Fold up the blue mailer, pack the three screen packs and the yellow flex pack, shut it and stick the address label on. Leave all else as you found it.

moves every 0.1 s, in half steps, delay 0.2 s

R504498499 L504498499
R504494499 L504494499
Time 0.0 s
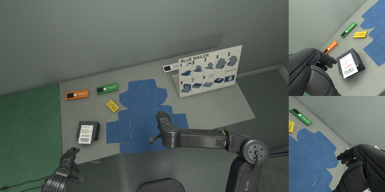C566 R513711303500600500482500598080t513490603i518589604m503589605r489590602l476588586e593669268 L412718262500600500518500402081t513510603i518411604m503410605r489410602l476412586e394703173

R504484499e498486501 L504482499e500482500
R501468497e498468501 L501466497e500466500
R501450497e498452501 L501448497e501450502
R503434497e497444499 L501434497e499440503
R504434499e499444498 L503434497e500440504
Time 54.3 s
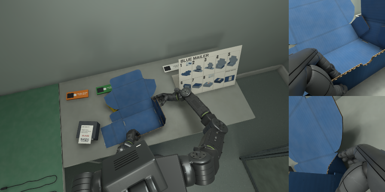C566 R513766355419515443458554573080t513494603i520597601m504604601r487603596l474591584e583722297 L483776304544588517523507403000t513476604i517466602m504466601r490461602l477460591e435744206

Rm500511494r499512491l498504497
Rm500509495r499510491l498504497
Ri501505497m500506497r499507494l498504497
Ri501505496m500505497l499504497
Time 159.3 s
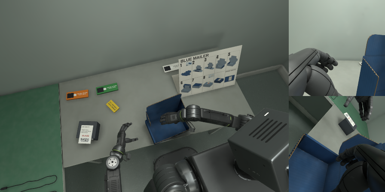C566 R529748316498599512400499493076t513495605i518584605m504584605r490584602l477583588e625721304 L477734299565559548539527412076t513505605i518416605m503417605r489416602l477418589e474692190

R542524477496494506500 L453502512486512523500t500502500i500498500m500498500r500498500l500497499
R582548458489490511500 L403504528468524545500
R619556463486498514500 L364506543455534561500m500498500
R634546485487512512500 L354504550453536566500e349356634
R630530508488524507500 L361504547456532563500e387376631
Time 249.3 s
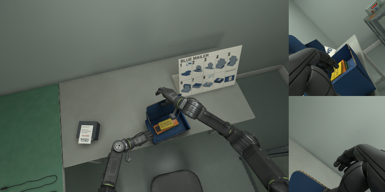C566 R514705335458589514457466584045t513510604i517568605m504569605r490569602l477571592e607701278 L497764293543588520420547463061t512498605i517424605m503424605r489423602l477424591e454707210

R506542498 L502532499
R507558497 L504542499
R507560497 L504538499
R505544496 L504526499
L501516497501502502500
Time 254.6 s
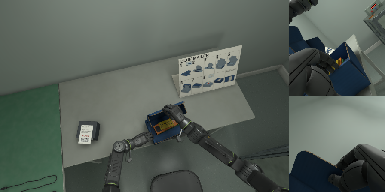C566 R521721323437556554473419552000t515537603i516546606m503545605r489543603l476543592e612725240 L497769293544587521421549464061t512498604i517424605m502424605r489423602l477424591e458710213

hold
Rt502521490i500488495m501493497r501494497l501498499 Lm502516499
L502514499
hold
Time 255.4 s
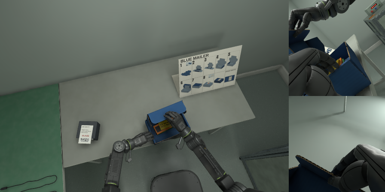C566 R522729319433540563480409537000t513533604i516545605m503546606r489546604l476544592e598727224 L497769293544587521421549464062t512498604i518424605m503424605r489423602l477424591e458710213

Rt500499500i499501500m500502500r500501500
Rt500499499i499502499m500502499r500502499l500502500
Rt500498500i499502500m500503500r500502499l500503500 Lm501515500
Rt500492500i500511500m500508500r500510499l500512499
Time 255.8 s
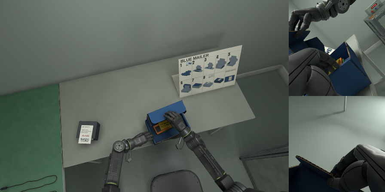C566 R522729319434541563480409538004t513531604i515547606m503549606r489549604l476546593e598727224 L497769293544587521421549464062t512498604i518424605m504424605r489423602l477424591e458710213

Rt500486500i501515499m500510499r500515498l500520498
Rt499482500i501521497m501515498r501521498l502524497
Rt499481500i502525496m501519498r502521497l502522498
Rt500481500i503524497m502522498r501516500l501513499
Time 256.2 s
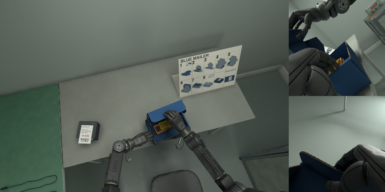C566 R522730319433541563480410538030t513519604i516562605m503561605r489564602l477564591e598727224 L497769293544587521421549464062t512498604i518423605m504423605r489423602l477424591e458710213

Rt500481500i502515501m502526496r500513500l500510499
Rt500482499i500507503m500520498r500511501l499509497 Lm500516499
Ri500505501m499508501l499509496 Li499501500
Rm499500503r500505500l499508496
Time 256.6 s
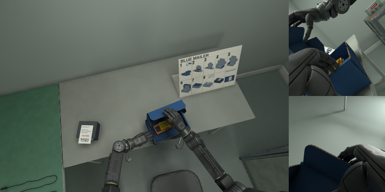C566 R522730319434541562480410538080t513495605i518586604m505590602r490583602l477582589e598727224 L497769293544587521421549464062t512498604i518423605m504423605r489423602l477424591e458710213

Rm499497503r500504500l499506496
Rl499504497
Ri500503499l500501499 Li500501500
R507510495496500495500l500498502
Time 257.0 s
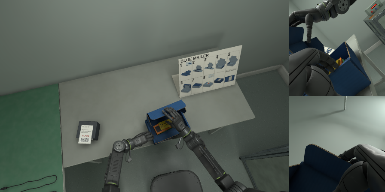C566 R522730319434541562480410538080t512490603i518587605m503590605r490590602l476591584e598727224 L497769293545587521421549464062t512498604i517424605m504424605r489423602l477424591e458710213

R513524484490498485500i500504499l501496503
R522540474483498474500l500497502
R525548466479496470500l500498501
R523552471475496471500i500499500l500498501 Li501501500
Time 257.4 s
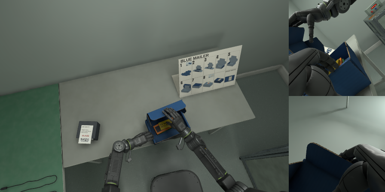C566 R524733317436548560474413542080t512490603i518590604m503590605r490590602l476589585e604727224 L497769293545587521421549464062t512498604i517424605m504424605r489423602l477424591e458710213

R514550481475496475500
R507550495474498478500
R499550509472500479500m500496501r499497501l499503499
R497544514476500484500i500498501m500494502
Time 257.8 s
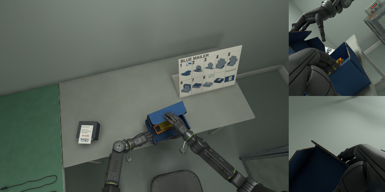C566 R527741313444564552461424552080t512490603i518590603m503594604r490594601l477585587e617726230 L497769293544587521421549464061t512498604i518424605m503424605r489423602l477424591e458710213

R498530512485500489500m500491502r499494502
R503496497m500492502r499494502
R511450474500500500500r500494502
R513432467503500503500 L498502494
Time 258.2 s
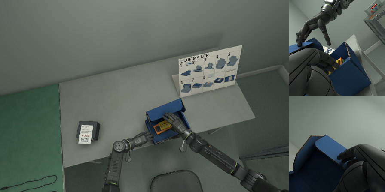C566 R527746314449573546456432559080t512490603i518589604m504590605r489591602l476588586e620725238 L497769293544587521421549464061t512498604i518424605m504424605r489423602l477424591e458710213

R510448472i500501500r501500500 L493478492m500515500
R506472487r500502499 L483460494488486496500i499500500
Rm499499500 L473450502477464479500m500511499
L469448508464444465500i500499500m500492500e476482462
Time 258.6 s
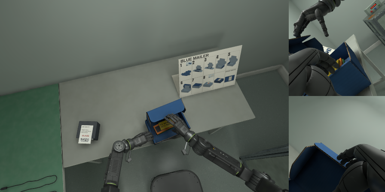C566 R528738310448572546457431558080t512490603i518590604m504587606r490588603l476588586e625724237 L496767293544588520421548462055t512498604i518425605m504436605r489423602l477424591e456709211

Rm499500499r500501500 L467454513459432456500m500487500e480484461
L467456515457426452500m500488500e481486458
Rm500500499 L468458517457424451500m500493500e480484456
L466456518457424451500
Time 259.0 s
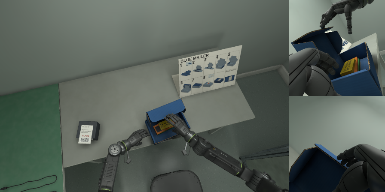C566 R528737310448571547457431558080t512490603i518589604m503588605r489590602l476588586e625724237 L491759295555581519451550429060t512498605i518424605m504427605r489423602l477424591e452706204

Rm500500501 L465456516457426451500
L467456535459434452500
Rm501500501 L467452574463448457500
L467448612468460459500
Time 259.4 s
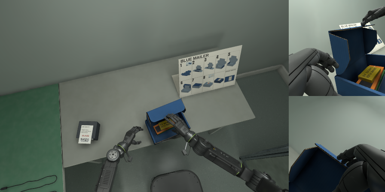C566 R528737310448571547457431558080t512490603i518589604m503590605r489590602l476588586e625724237 L485751298567570526499536407061t512498605i518424605m504424605r489423602l477424591e447701199

L464444637470468462500e487460617
L462442647473472464500e497458628
L460440647473474465500e509454634
R501500497 L494448625478480472500
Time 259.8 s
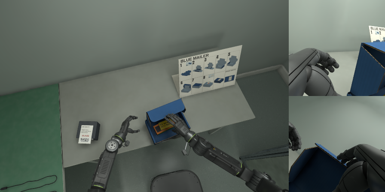C566 R528737310448571547457431558080t512490603i518589604m504590605r489590602l476588586e625724237 L480743319577558529524515404061t512498605i518424605m504424605r489423602l477424591e445696215

L550466588488488486500
L605484553497496497500
L637496531503500503500
L624498519
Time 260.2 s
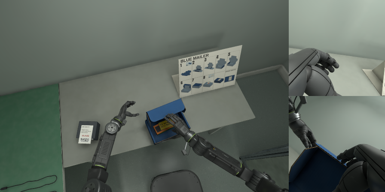C566 R528737310448571547457431558080t512490603i518589604m504590605r489590602l476588586e625724236 L487737336581551530533503406061t512498605i518424605m504424605r489423602l477424591e448691231

Rm500498500 L581498509503502503500
Rm499498500
hold
hold
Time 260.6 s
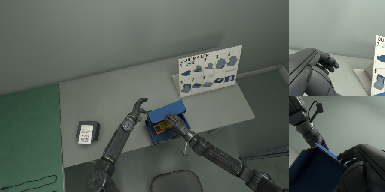C566 R528737310448571547457431558080t512490603i518589604m504589605r489590602l476588586e625724236 L499737338580551530533505406061t512497605i518424605m504424605r489423602l477424591e451690236

Rm499500500 Lt501501500
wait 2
Lt501502500
R501500497 L504498499
Rm500500501
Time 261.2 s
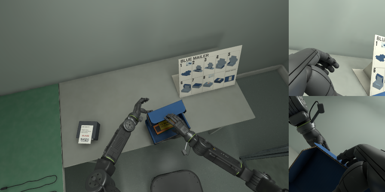C566 R528737310448571547457431558080t512490603i518589604m503590606r489590602l476588586e625724236 L500737338580552530532505405061t513497605i518424605m504424605r489423602l477424591e451690237

hold
L503498497
Rm501499500
Lt501501499
R499500498502502499500 L505498496
R494502491505510491500 L515500483501500502500
R490508480508518482500 L527504470503502503500t500502500
R500526457504518479500 L535504452510508509500
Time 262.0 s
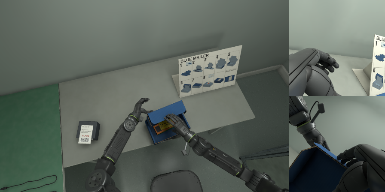C566 R528737310449572548457431558080t512490603i518589604m504590605r489590602l476588586e624724235 L501737338580552530532505405061t513497604i518424605m504424605r489423602l477424591e450689237

R514548438496512480500 L538506438517514515500
R526564431487504484500 L539510431522518517500
R529574437481500484500m500498500 L541518430525518518500
R525578449481500486500e522498480 L538524438522518517500
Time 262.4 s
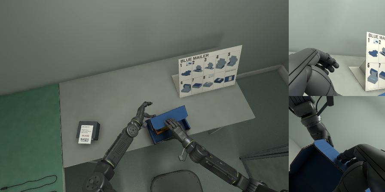C566 R529744302461576552454436561080t512490603i518589604m503591605r489590602l476588586e621726225 L506738329578555529526514404060t513497604i518424605m504424605r489423602l477424591e448691231

R520578458484500487500e512500482 L534528445522518517500t500503500
R515578468m499497501 L531532453519516516500
R511578474m500500501 L528538457519516516500t500503500
R511576478m500501500r499498501 L525542460519516514500t500504500e553564449
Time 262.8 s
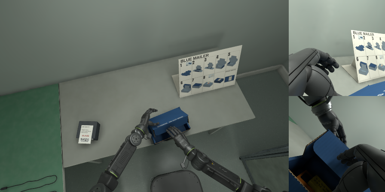C566 R533756294467583545450444566080t512490603i518589604m504589605r490591602l476588586e623726220 L511742320576559529514528405060t513497605i518424605m504424605r489423602l477424591e452702221

R510568481 L522544463517516515500e553558455
R507548486 L516532474e539540469
L509518486507506506500e523522482
Rr499503499 Lt499505499
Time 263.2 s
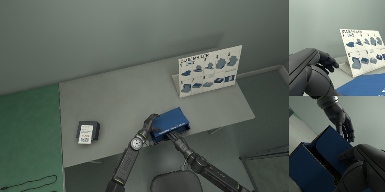C566 R534767291467584544450445567080t512490603i518589604m503590605r490587603l476588586e619726213 L515749314573562528503538407060t513496605i518424605m504424605r489423602l477424591e460711214

Rr499504499 L503502497t499505499
Rr499505499
Lt499505499
R513498488r498506498 L504510494503504503500
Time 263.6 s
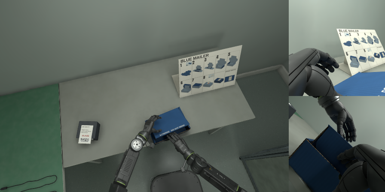C566 R534768290467584544450445567080t512490603i518589604m503590605r490587603l476588586e619726212 L515750313573563528502539408060t513497605i518424605m504424605r489423602l477424591e461712213

R533498463r498506498 L510528487509510507500t499506499
R563494458r498507498 L516544481513514512500
R591484474r499506498 L517552478516516513500
R611476499r500501499 L517550483516516513500t497505499
R620470514r501497501 L513546488514514514500
